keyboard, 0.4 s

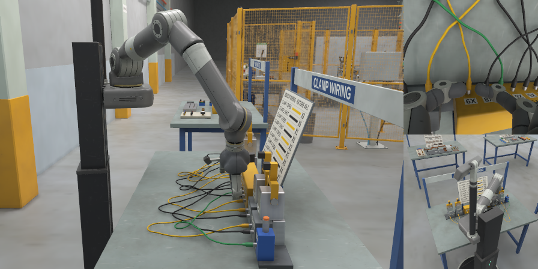R 113 478 1202, 3 97 24, -5 -24 97, 13, tips 0 -19 158, 30 125 157, 0 17 160, -30 125 157. Base. Camera 1409, 0 22 97, 100 0 0

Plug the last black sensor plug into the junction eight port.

> f29 w7
